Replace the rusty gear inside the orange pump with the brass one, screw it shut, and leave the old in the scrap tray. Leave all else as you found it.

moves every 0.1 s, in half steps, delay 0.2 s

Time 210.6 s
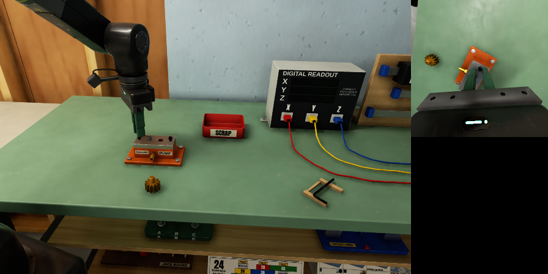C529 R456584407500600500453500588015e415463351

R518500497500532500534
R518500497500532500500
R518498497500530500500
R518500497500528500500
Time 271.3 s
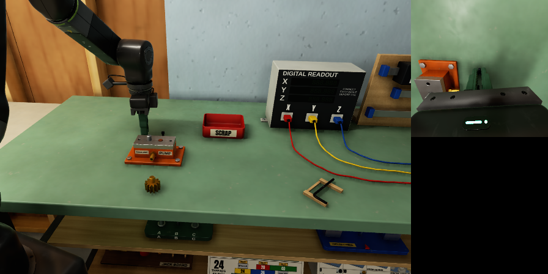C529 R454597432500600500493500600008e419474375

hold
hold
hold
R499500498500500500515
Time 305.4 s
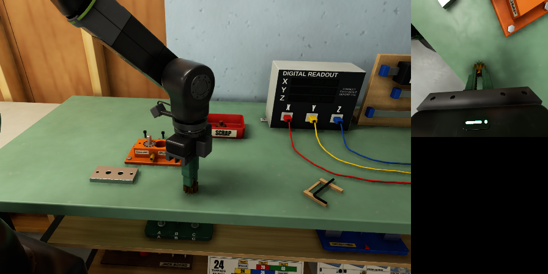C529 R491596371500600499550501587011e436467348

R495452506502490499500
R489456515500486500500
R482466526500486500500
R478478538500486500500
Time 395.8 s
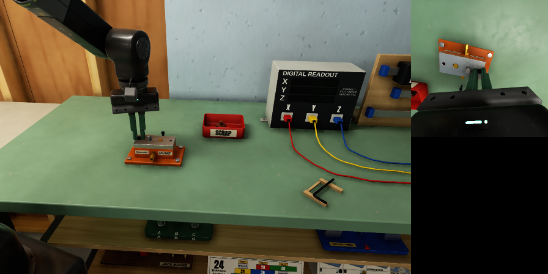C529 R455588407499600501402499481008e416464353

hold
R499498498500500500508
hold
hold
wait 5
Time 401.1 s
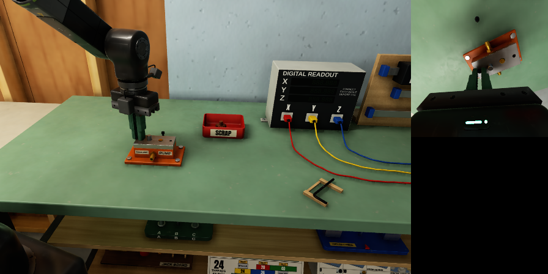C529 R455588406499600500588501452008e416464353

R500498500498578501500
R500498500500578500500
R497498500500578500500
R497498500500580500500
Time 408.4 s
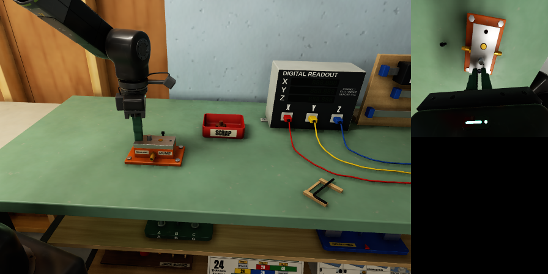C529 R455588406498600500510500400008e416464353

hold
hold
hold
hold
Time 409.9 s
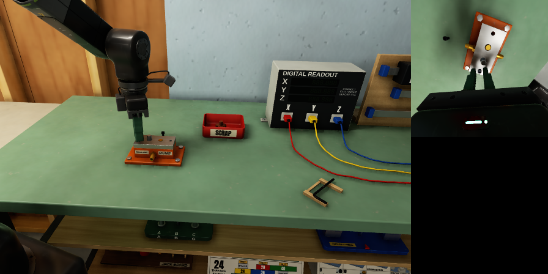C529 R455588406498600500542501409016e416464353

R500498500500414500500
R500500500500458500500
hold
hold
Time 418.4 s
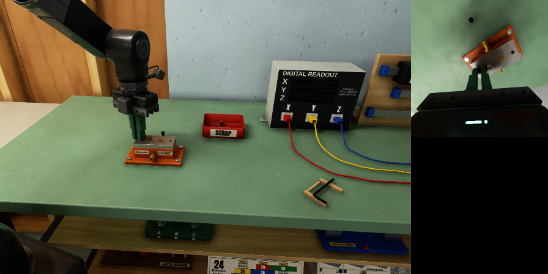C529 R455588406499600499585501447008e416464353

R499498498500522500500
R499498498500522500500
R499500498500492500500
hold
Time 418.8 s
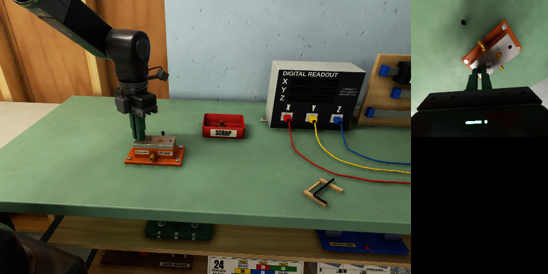C529 R455588406499600499575500434008e416464354

hold
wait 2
R499500498500500500508
hold
hold
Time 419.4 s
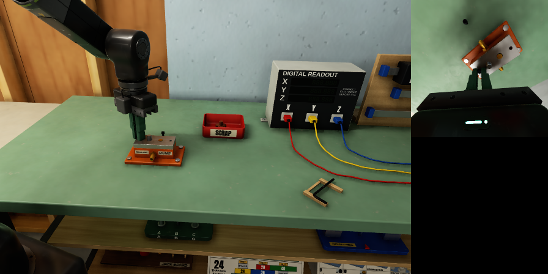C529 R455588406499600499579500438008e416464354

hold
hold
hold
R500498500500486500500
R500498500500460500500
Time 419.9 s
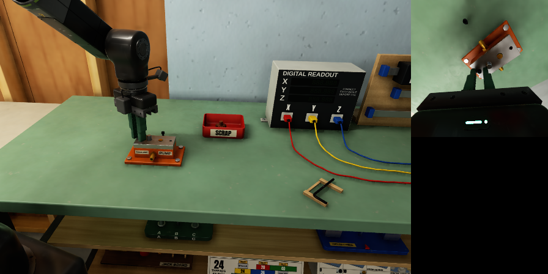C529 R455588406499600499579500438016e416464354

R500498497502456499500
R500500497502476499500
R499500498500494500500
hold
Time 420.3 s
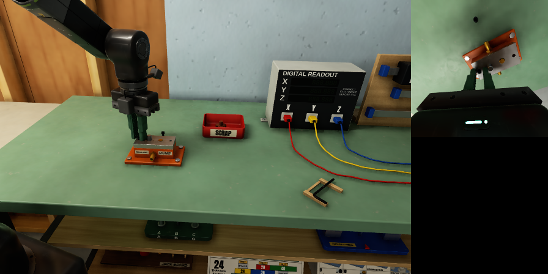C529 R455588406499600499591500459016e416464354

hold
hold
R499498498500500500484
hold
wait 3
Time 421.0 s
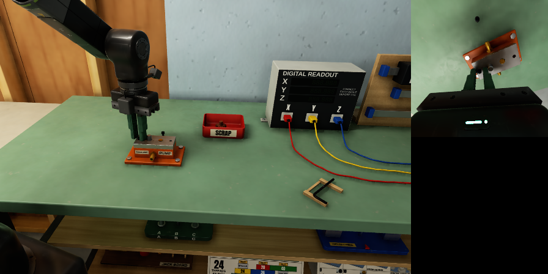C529 R455588406499600499591500459016e416464354

hold
hold
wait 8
R500500500500504500500
R500500500500514500500
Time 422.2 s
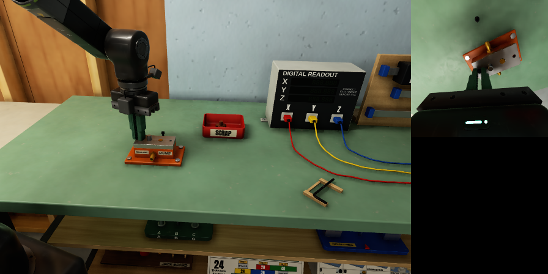C529 R455588406499600499591500459007e416464354

R500500500500520500500
R499498498500522500500
R499498498500522500500
R499498498500522500500
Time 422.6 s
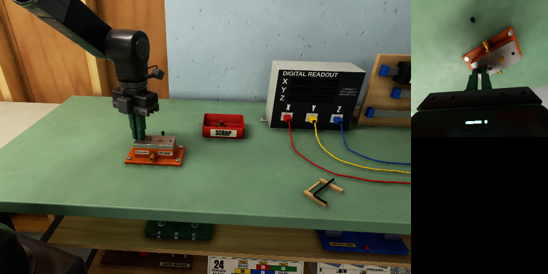C529 R455588406499600498586500450007e416464354

R499498498500522500500
R499498498500522500500
R499498498500522500500
R499498498500522500500
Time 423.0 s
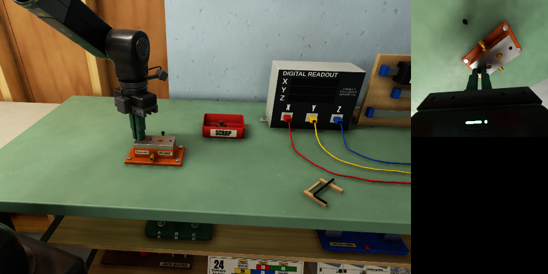C529 R455588406499600499577500437007e416464354

R499498498500496500500
hold
hold
hold
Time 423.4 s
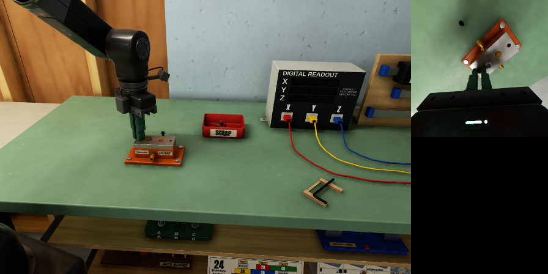C529 R455588406499600498575500433007e416464354

hold
R499498498500500500514
R499498498500502500508
hold
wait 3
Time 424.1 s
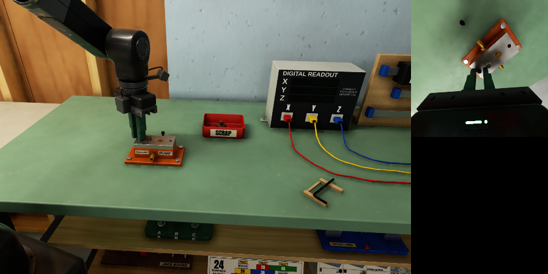C529 R455588406499600498574500433015e416464354

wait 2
R500496500
R502490499
R499482498
R497478500500498500500
R501482504502492499500
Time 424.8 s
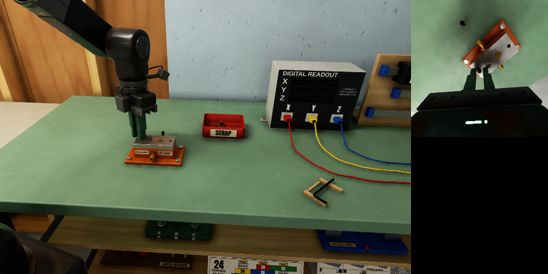C529 R455587406499600498574500433015e416464353

R505490511502486499500
R508494519502478499500
R512496526502470499500
R515498531502468499500
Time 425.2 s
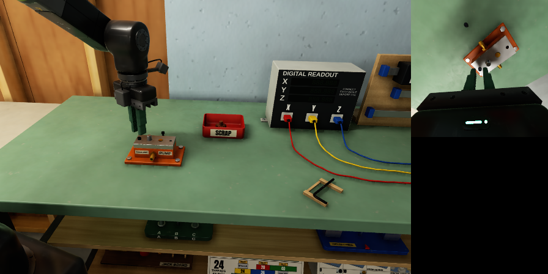C529 R456583407499600499578500437015e415464351

R517502534502468499500
R519506536500468500500
R517506534500468500500
R516504535500468500500
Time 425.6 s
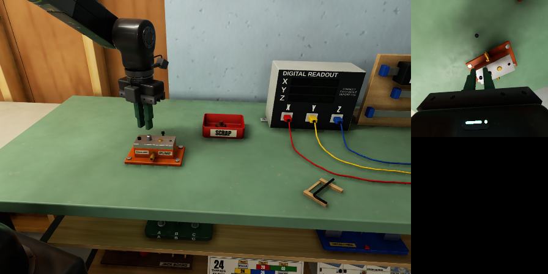C529 R459583414500600500590500457015e417465356

R516504535500468500500
R517506534502470499500
R518508532502470499500
R516512528500472500500
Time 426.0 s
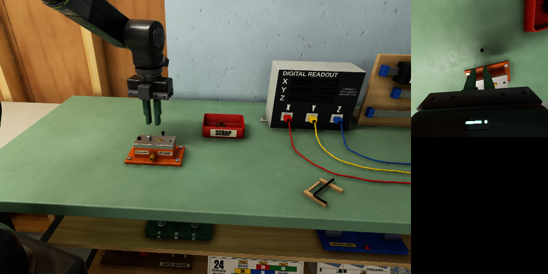C529 R463585422500600499598500481015e421469363

R512522523500476500500
R508530519502484499500
R505532511502488499500
R502526506
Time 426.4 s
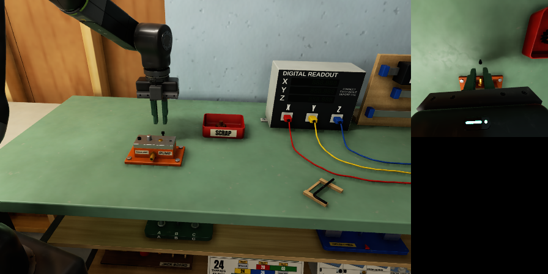C529 R467588429500600499600500502015e424472370

R500518500
R499508498
R499502498
hold
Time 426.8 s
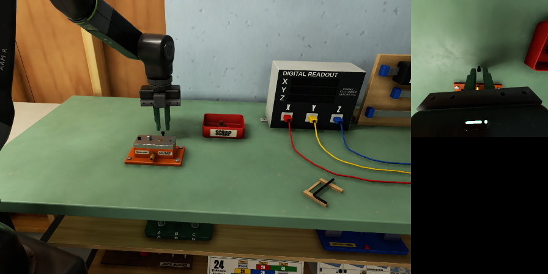C529 R468594431500600500600500507015e425475374

hold
R499500498
R498502497498500501500
R498504497
R498506497
R498508497
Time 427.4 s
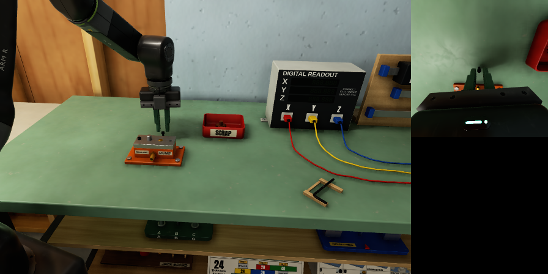C529 R468595430500600499600500507015e426475374

R499508498
hold
R499502498
hold
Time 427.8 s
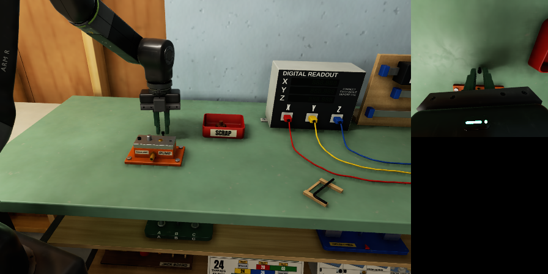C529 R467597430500600499600500507015e426476375

hold
hold
R499500498500500500492
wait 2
R499498498
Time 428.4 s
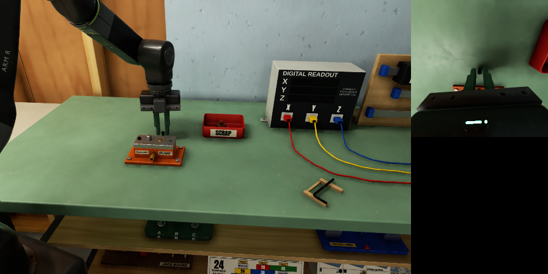C529 R467597430500600499600500507015e426476376

hold
hold
R499498498500500500497
R499498498500500500505
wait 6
R499488498
R500478497
R500466497
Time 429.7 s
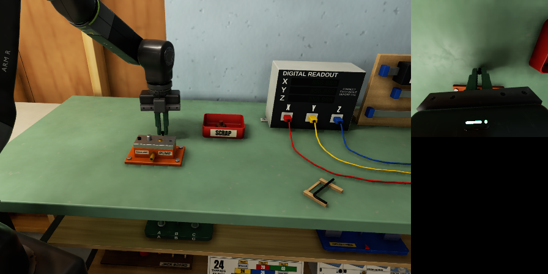C529 R467597430500600499600500507009e426476376

R501458494
R503456488500496500500
R506458481501492502500
R509464471501490502500
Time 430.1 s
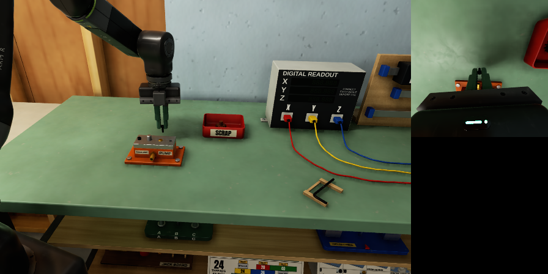C529 R468591430500600499600500507009e425474372

R511470465500490500500
R512480462500490500500
R512486459500492500500
R516492457500494500500
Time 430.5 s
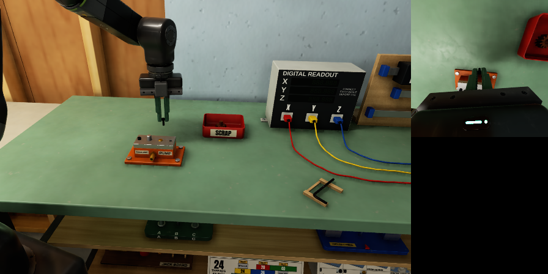C529 R470583424499600500599501514009e424470365

R514494455499494498500
R515498452499494498500
R515498452500494500500
R514502455500494500500
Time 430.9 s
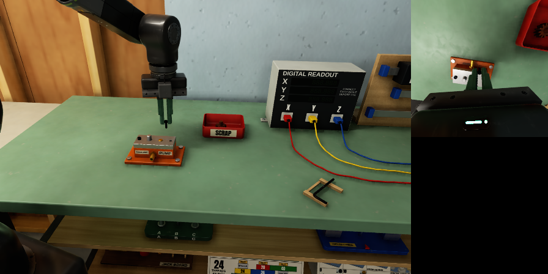C529 R473581415499600500598501519009e424468359

R511504460
R506508474500498500500
R502510489
hold
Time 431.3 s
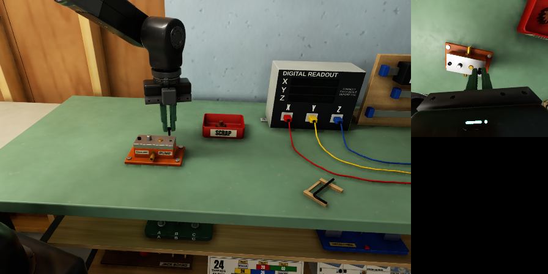C529 R476581406499600500597501523009e424466354

hold
R499500498
hold
hold
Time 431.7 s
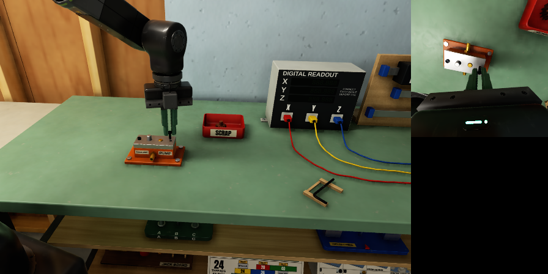C529 R476583404499600500597501524009e425466355

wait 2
R498500501
R500502503
R498502501500498497500
R500502500
hold
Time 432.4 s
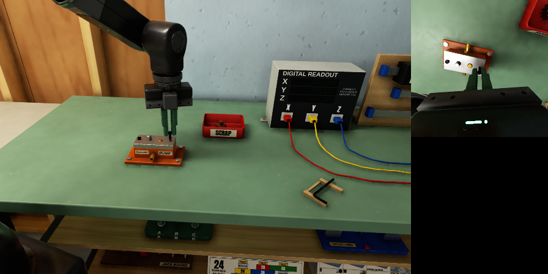C529 R476584405499600500597501524009e425466355

R497502500
hold
hold
R499498498
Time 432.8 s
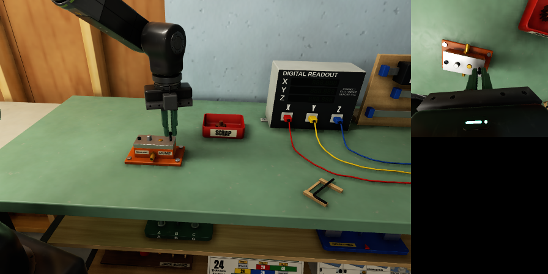C529 R476584405500600500597500524009e425466355

hold
hold
R500498497
R502498496
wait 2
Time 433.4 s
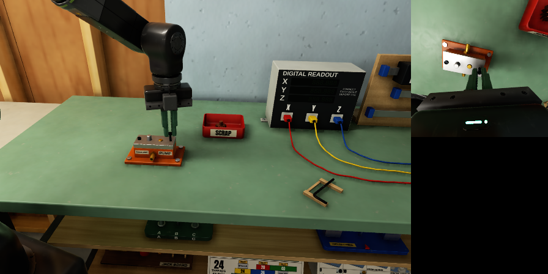C529 R477584405500600500597500524009e425466355

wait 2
R497500500
R497502500
R499502498
R499502498
R499502498
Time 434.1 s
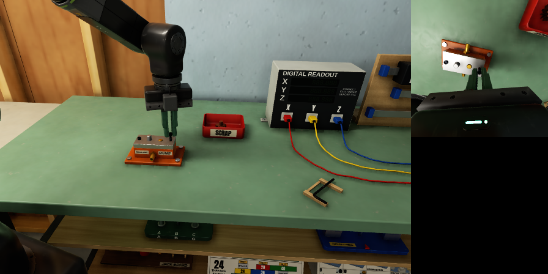C529 R477584405500600500597500524009e425466355

R499504498
hold
R499502498
R499502498
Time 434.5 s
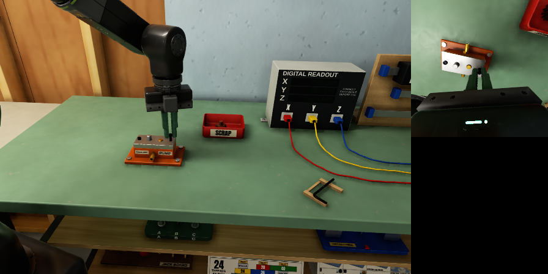C529 R477585405500600500597500524009e425467356

R499504498
hold
R497502500
R497502500
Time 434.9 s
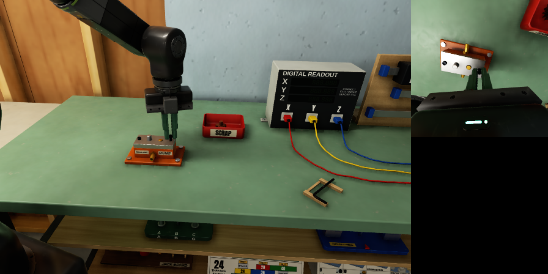C529 R477586405500600500597500524009e426467356

R499502498
R499502498
R499502498
R499502498
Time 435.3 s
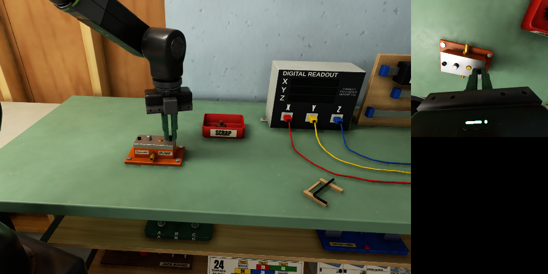C529 R477587405500600500597500524009e426467357

R499502498
R499502498
R499498498
hold
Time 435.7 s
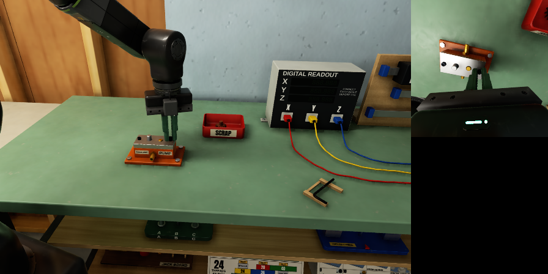C529 R477587405500600500597500524009e426467357

hold
hold
hold
hold
R499498498500500500507
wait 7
R499498498500504500500
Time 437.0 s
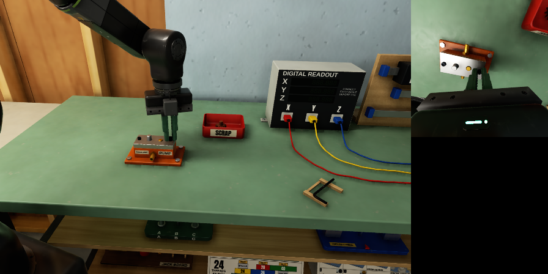C529 R477587405500600500597500524009e426467357

R499498498500516500500
R499498498500526500500
R499498498500530500500
R499498498500530500500
R499498498500530500500
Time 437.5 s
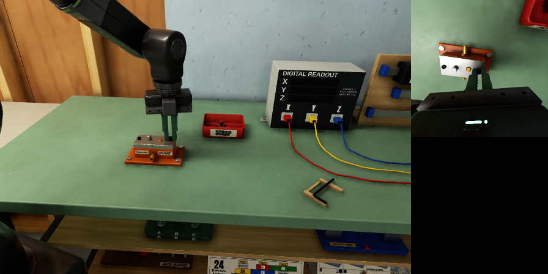C529 R476587405500600500599500514009e426467357

R499498498500530500500
R499498498500530500500
R499498498500530500500
R499498498500530500500
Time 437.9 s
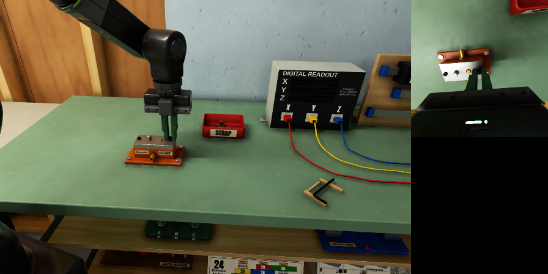C529 R476587405500600500600500491009e426467357

R499498498500530500500
R499498498500530500500
R499498498500530500500
R499498498500530500500
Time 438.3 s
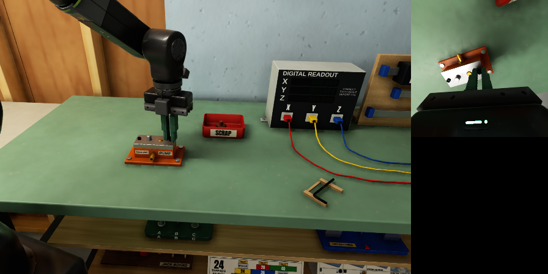C529 R476587405500600499595500468009e426467357

R499498498500530500500
R499498498500530500500
R499498498502530499500
R499498498502530499500
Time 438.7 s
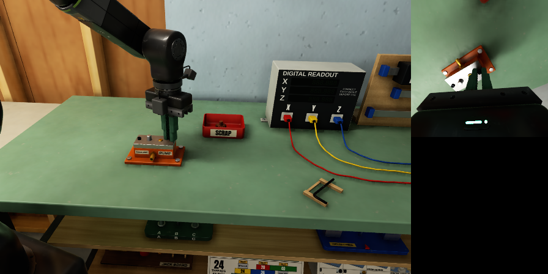C529 R476587405499600499585500447009e426467357

R499498498500528500500
hold
R499498498500504500500
hold
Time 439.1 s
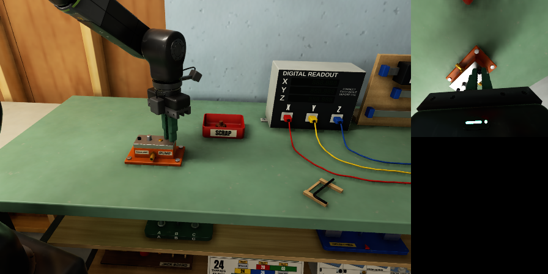C529 R476587405500600500571500429009e426467357

hold
R499498498500510500500
R499498498500538500500
R499498498500566500500
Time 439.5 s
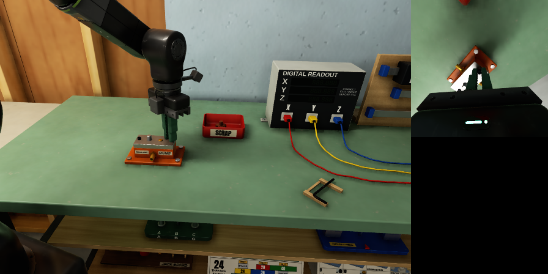C529 R476587405500600500569500428009e426467357

R499498498500576500500
R499498498500576500500
R499498498500578500500
R499498498500578500500
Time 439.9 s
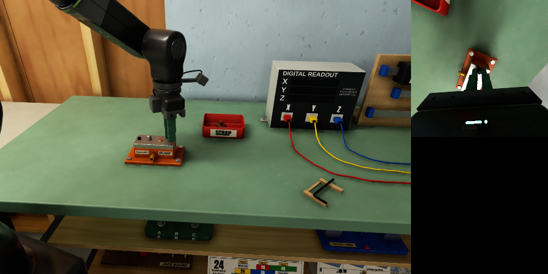C529 R476587405499600500534500406009e426467357

R499498498500578500500
R499498498500578500500
R499498498500578500500
R499498498502576499500
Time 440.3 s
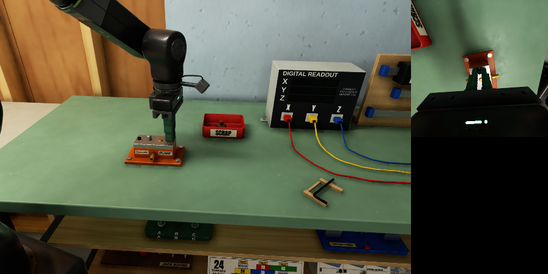C529 R476587405499600500475500403009e426467357

R499498498502576499500
R499498498500578500500
R499498498500578500500
R499498498500578500500
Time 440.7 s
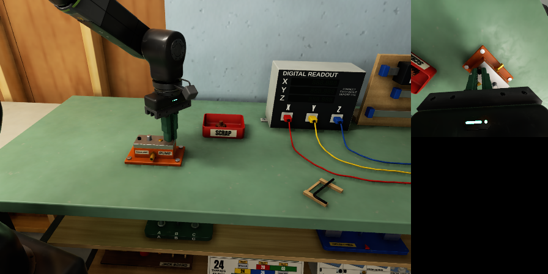C529 R476587405500600501426500433009e426467357

R499498498500578500500
R499498498500576500500
R499498498500554500500
R499498498500522500500
